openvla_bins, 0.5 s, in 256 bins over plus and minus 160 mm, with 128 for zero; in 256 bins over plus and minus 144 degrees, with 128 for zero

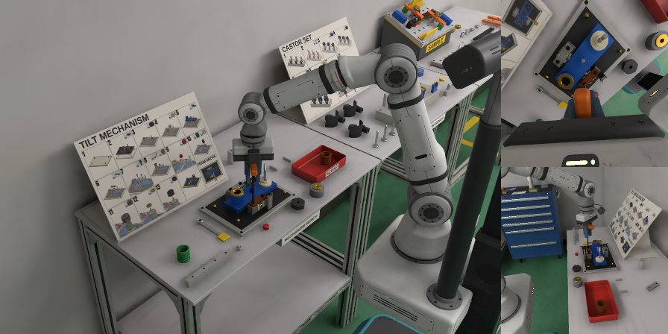R 7 31 1619, 0 83 56, 100 -4 6, 17. Camera 1081, 0 -82 -57

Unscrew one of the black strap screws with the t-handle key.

126 129 126 128 85 98 0
